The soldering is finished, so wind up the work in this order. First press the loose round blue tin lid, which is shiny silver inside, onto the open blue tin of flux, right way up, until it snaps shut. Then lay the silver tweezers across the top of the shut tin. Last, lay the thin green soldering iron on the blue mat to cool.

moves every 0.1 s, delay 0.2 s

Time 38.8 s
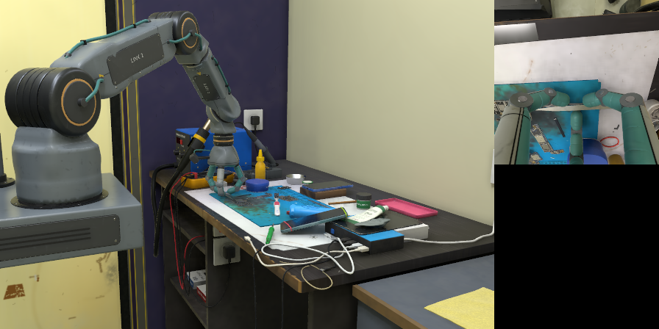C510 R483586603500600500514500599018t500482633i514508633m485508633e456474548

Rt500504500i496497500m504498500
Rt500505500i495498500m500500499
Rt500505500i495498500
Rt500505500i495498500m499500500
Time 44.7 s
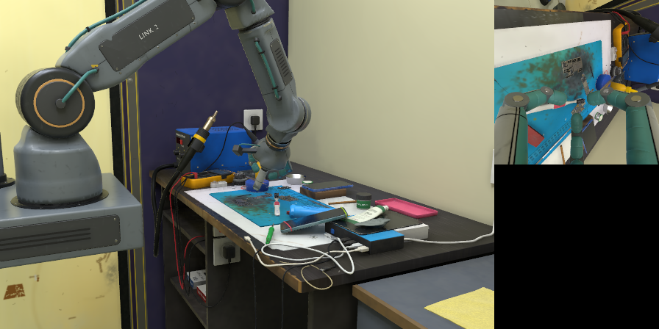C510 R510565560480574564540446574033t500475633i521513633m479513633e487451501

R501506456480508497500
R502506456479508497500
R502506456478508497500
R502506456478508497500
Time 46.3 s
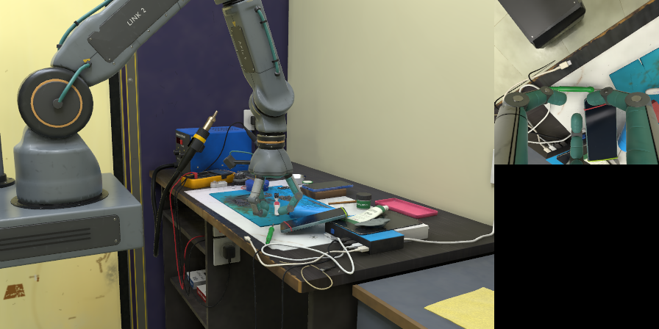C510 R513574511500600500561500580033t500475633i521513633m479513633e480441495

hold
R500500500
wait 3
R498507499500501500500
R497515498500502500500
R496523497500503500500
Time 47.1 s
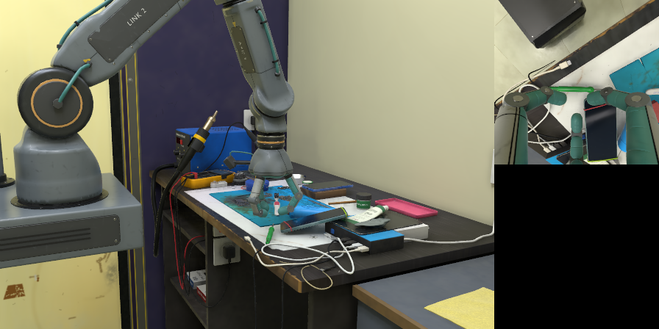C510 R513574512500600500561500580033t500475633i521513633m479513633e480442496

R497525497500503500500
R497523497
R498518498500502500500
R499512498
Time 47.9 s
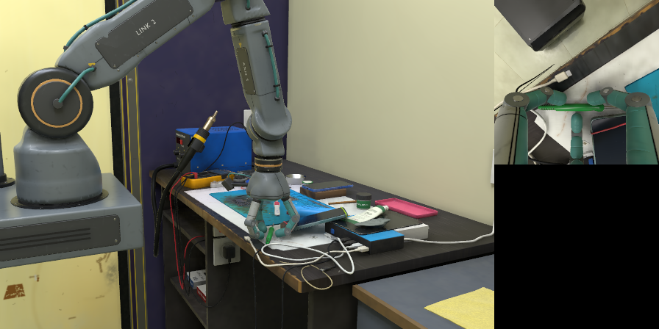C510 R511587510500600500564500577033t500475633i521513633m479513633e487450499

Rt500506500i495497500m505497500
hold
hold
Rt500504500i495497500m505497500
Ri495497500m505497500
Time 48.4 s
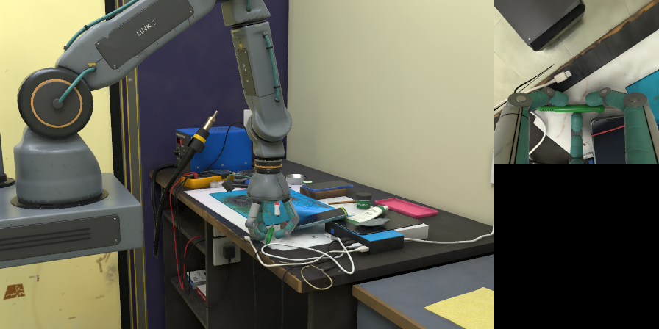C510 R511587510500600500564500577023t500481633i517510633m483510633e487450499

Rt500503500i495497500m505497500
Rt500504500i499499499m501499499
Rt500504500m500500499
Rt500505500
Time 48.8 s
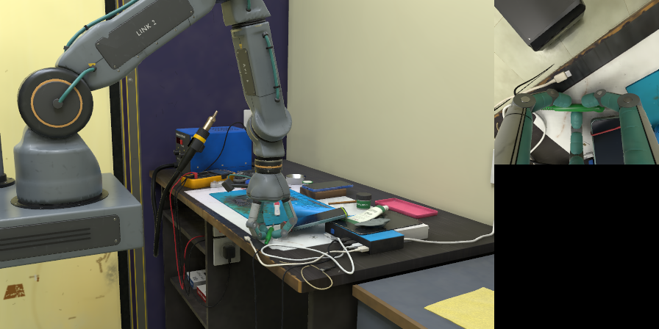C510 R511587510500600500564500577016t500483633i514508634m486508634e487450499

Rt500505499
Rt500501499i499500500m502499499
Rt500501498i496498498m505496497
Rt500503497i494496496m508494495
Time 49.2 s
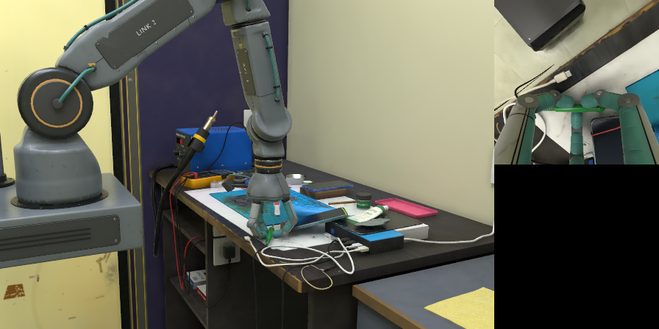C510 R511587510500600500564500577014t500488633i514508632m485509633e487450499

Rt500505496i493496495m509494494
Ri494498497
Ri495500498
R499498500t500504498
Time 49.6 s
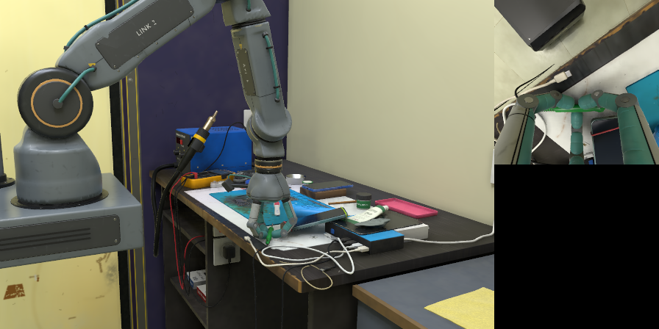C510 R511587510500600500564500577010t500488632i511504630m487508633e487450499

R499494500
R500489502i495501498m507494495
R500483504500499500500
R500480511500497500500
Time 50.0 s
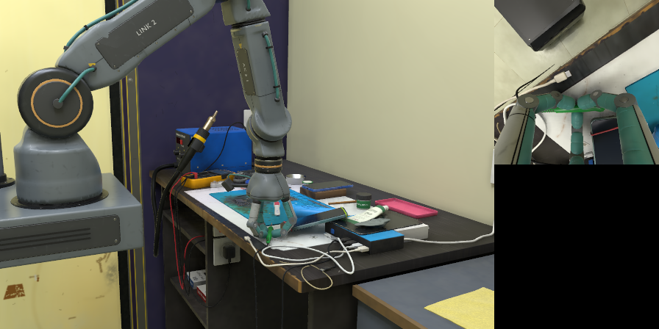C510 R511586511500600500564500577010t500489632i511504631m487509633e486449498

R498481518500494500500
R496485528500490500500
R494492537500486500500i495502499m507493495
R493497543500483500500
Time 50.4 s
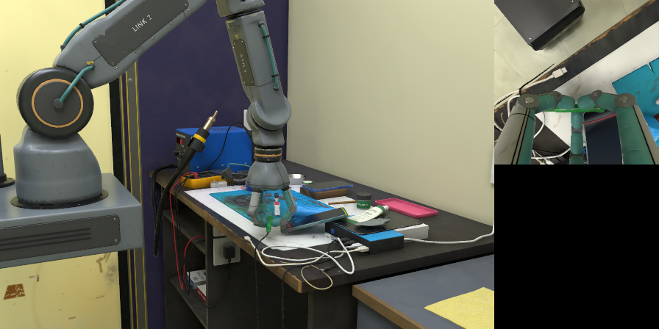C510 R511580515500600500561500580010t500489632i511504631m486508633e481445501

R491500546500481500500
R491502546500480500500i495499497m508495495
R491502545501481500500
R492505540501484500500
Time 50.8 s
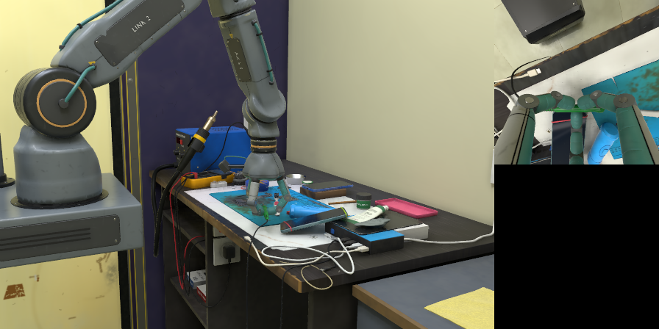C510 R508579532500600499540501592009t500489632i510504631m486508633e477447510

R493508533501488500500
R495511524501492500500
R496513515
R498512508
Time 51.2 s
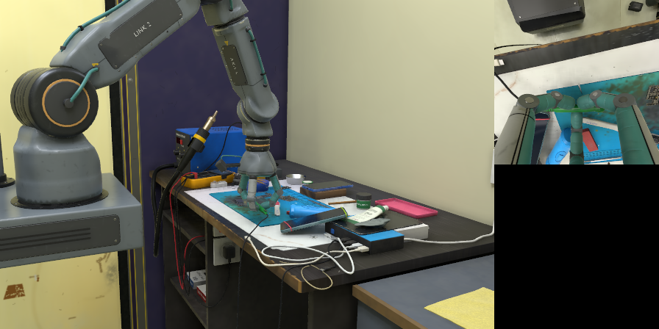C510 R506581544500600500525500597009t500489632i510504631m486508633e475452518

R498509503
R499506501
hold
Rt500502499i498500499m504497498
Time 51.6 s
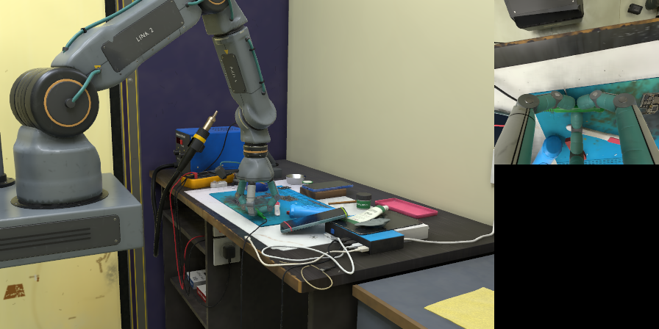C510 R505585548500600500523500597009t500489632i510504631m486508633e476455521

Rt500501500i499500500m501500500
Rt500498500i502501500m498501500
Rt500495500i504503500m496502500
Rt500490500i508506500m494503499
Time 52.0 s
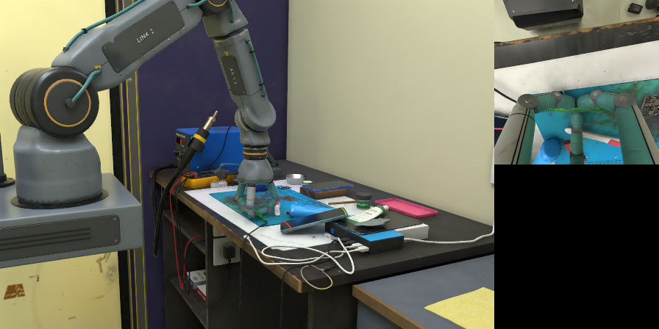C510 R505586548500600500523500597010t500488632i510504631m486509634e476455521

Rt500491500i507506501m494503499
Rt500495500m498501499
Ri502502501m501499500
hold
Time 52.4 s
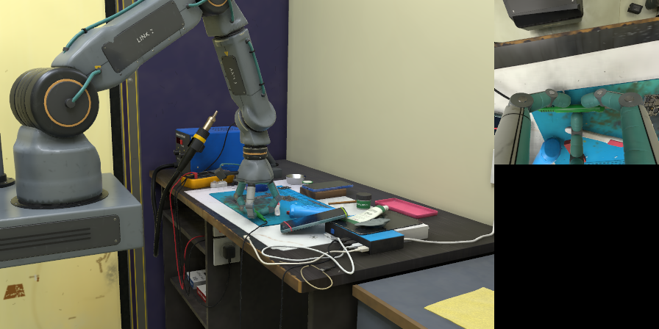C510 R505586548500600500523500597026t500479632i517509632m480512633e476455521

hold
hold
hold
hold
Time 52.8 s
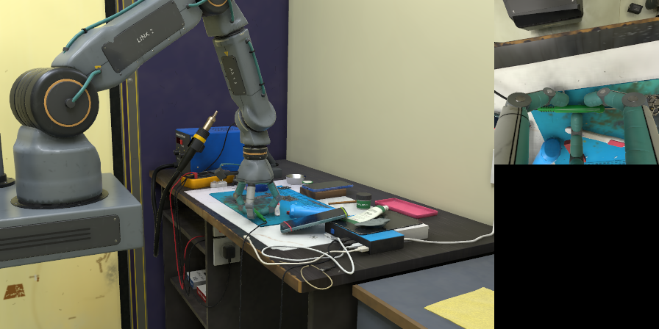C510 R505586548500600500523500597026t500479632i518510632m482511633e476455521

R500494499
R500489499
R500484496503500500500
R500481494506500501500t500494500i505503500m495503500
R501479489512500502500t500488504i516509509m484509509
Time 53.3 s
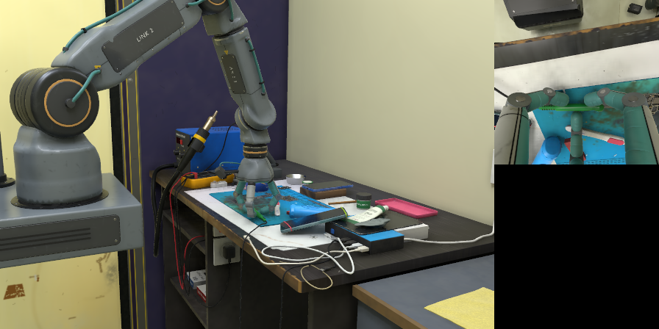C510 R505584548500600501523499597026t500479632i518510632m482511633e475453519

R501477485516500502500t500484510i515509511m484509511
R502477481519500502500t500484513i513508511m486508511
R502476479521500502500t500489509i507505506
R503477479522500502500
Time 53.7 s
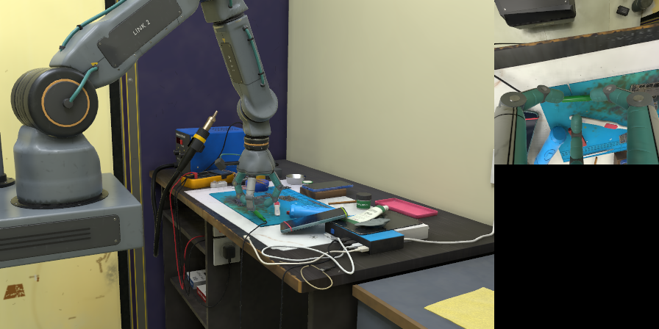C510 R505576543498598518523483596061t500462642i534519643m466520643e476445509

R503477479523500502500t500497501
R503477480523500502500t500500499
R503477481523500502500t500500499
R504477481522499502500
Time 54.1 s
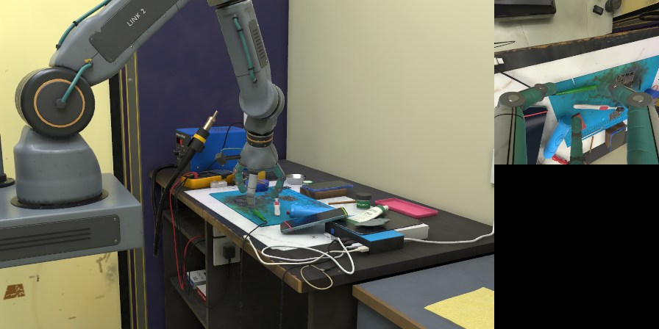C510 R506567537495590544524459588070t500456646i537522645m463521646e479440495

R503479482521499502500
R502481483519500501500
R502485487516500501500
R501490491510500501500
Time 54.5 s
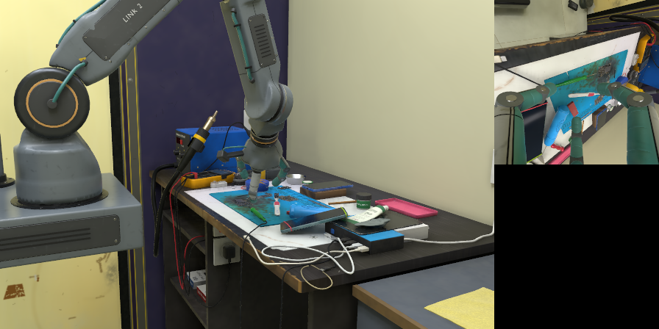C510 R507560532493577563525440576070t500457645i537522645m463521646e483439483

hold
hold
hold
hold
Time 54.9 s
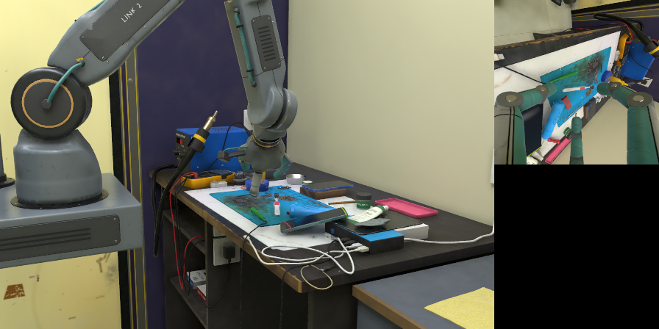C510 R507557529493570571526432569070t500457645i537522645m463521646e484440479

hold
hold
hold
hold
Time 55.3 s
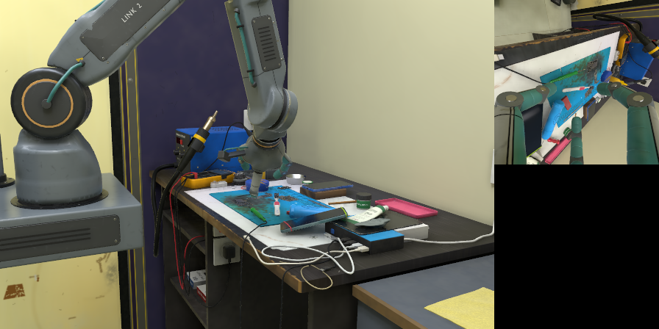C510 R507557529492570571526432569070t500457645i537522645m463521646e484440479

hold
hold
hold
